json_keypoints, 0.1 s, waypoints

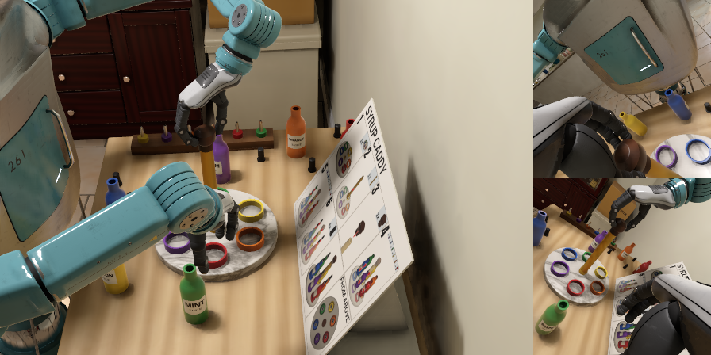R 510 -146 247, 0 0 -100, 11 99 0, 59, tips 15 10 124, 21 84 125, 4 84 125. L 416 119 260, 0 0 -100, 74 67 -1, 37, tips 16 -20 124, 24 -72 126, 7 -71 126. Base. Camera 789 -874 1026, -20 74 -64, 97 23 -4
{"right": {"points": [509.8, -145.8, 366.6, 505.2, -185.0, 246.6, 514.1, -106.2, 246.7], "thumb": [15.3, 9.6, 124.1], "index": [21.1, 83.7, 125.4], "middle": [4.1, 84.1, 125.1]}, "left": {"points": [416.4, 119.7, 379.8, 436.9, 138.2, 259.6, 395.0, 100.2, 260.0], "thumb": [15.6, -19.8, 124.5], "index": [24.2, -71.8, 125.5], "middle": [6.5, -71.1, 126.0]}, "base": [0.0, 0.0, 0.000]}

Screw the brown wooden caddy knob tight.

{"right": {"points": [509.9, -145.5, 366.5, 504.8, -184.6, 246.5, 514.8, -106.4, 246.5], "thumb": [15.1, 10.1, 124.1], "index": [21.0, 83.9, 125.4], "middle": [4.1, 83.9, 125.1]}, "left": {"points": [417.1, 119.3, 380.7, 438.2, 138.9, 260.5, 394.8, 99.1, 260.9], "thumb": [15.5, -18.9, 124.5], "index": [24.2, -73.4, 125.5], "middle": [6.5, -72.7, 126.0]}, "base": [0.2, 0.0, 0.000]}
